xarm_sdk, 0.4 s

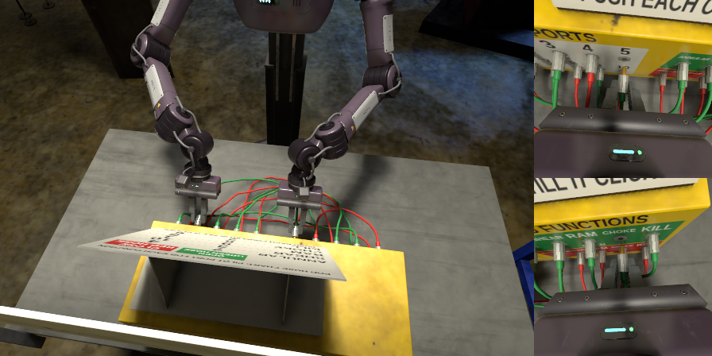R 653 -153 141, 56 1 -83, 1 -100 0, 16. L 648 112 142, 56 0 -83, 1 -100 0, 16. Base. Camera 1021 103 956, -54 -9 -84, -15 99 -1
right.set_servo_cartesian([653.3, -153.4, 140.8, -179.9, -34.0, 0.5])
right.set_gripper_position(127)
left.set_servo_cartesian([647.7, 112.2, 142.0, 180.0, -34.4, 0.5])
left.set_gripper_position(125)
base.move(0.0, 0.0, 0.0)

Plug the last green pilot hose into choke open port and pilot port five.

right.set_servo_cartesian([653.6, -153.8, 140.0, -179.9, -34.0, 0.4])
right.set_gripper_position(2)
left.set_servo_cartesian([648.1, 112.5, 141.1, 180.0, -34.3, 0.6])
left.set_gripper_position(0)
